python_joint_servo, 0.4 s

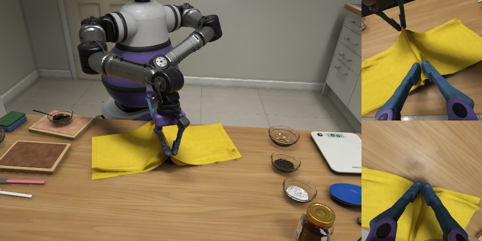R joints 90 30 -88 44 80 -82 -139, 700 -368 824, 19 -10 -98, -44 -90 1, 3. L joints 94 -20 -108 68 -134 44 76, 524 -286 826, 61 -53 -59, -65 -76 0, 3. Torso joints 83. Camera 1231 -802 1356, -64 56 -53, 65 76 2
right.servo_j([1.571, 0.522, -1.535, 0.774, 1.402, -1.436, -2.428])
right.gripper.move(0.003)
left.servo_j([1.644, -0.345, -1.889, 1.192, -2.337, 0.770, 1.332])
left.gripper.move(0.003)
torso.move(0.083)

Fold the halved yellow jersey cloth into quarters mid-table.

right.servo_j([1.664, 0.632, -1.531, 0.938, 1.393, -1.536, -2.311])
right.gripper.move(0.005)
left.servo_j([1.761, -0.336, -1.821, 1.265, -2.297, 0.815, 1.338])
left.gripper.move(0.005)
